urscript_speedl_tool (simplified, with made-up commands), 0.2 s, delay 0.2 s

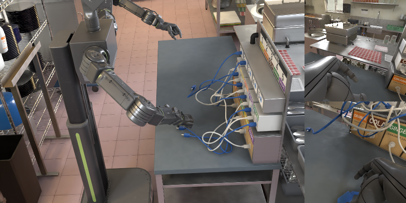R 65 1141 1484, -16 88 44, 94 0 35, 35, tips 12 7 105, 12 72 105, 6 37 62, -8 33 56, -18 33 50. L 73 845 1926, 44 71 -55, -78 -1 -62, 15, tips 13 -20 104, 13 -59 105, 5 -36 63, -8 -34 55, -18 -33 50. Base. Camera 1178, -5 55 83, 100 9 0

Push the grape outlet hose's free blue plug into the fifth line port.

right: speedl(in_tool([-0.004, -0.001, 0.022, 0.01, 0.01, -0.01]), a=5)
right: rq_move(144)
right: set_thumb([0.000, 0.000, 0.000])
right: set_index([0.000, 0.000, 0.000])
right: set_middle([0.000, 0.000, 0.000])
right: set_ring([0.000, 0.000, 0.000])
right: set_little([0.000, 0.000, 0.000])
left: speedl(in_tool([0.000, 0.000, 0.000, 0.00, 0.00, 0.00]), a=5)
left: rq_move(210)
left: set_thumb([0.000, 0.000, 0.000])
left: set_index([0.000, 0.000, 0.000])
left: set_middle([0.000, 0.000, 0.000])
left: set_ring([0.000, 0.000, 0.000])
left: set_little([0.000, 0.000, 0.000])
set_base([0.000, 0.000, 0.00])
